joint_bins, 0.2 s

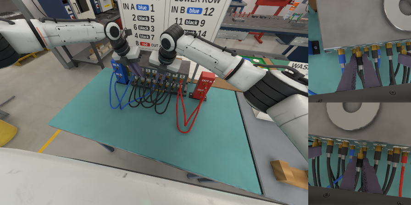R joints 82 2 -76 66 65 -82 70, 595 63 992, 31 16 -94, -11 -97 -21, 15. L joints 101 37 -108 76 105 -60 31, 622 184 992, 26 -26 -93, -10 -96 24, 15. Torso joints 404. Base. Head 10 52. Camera 144 13 1366, 61 11 -79, 17 -98 0

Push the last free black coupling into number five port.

128 128 128 128 128 128 128 0 128 128 128 127 128 128 127 0 128 128 128 128 128 128
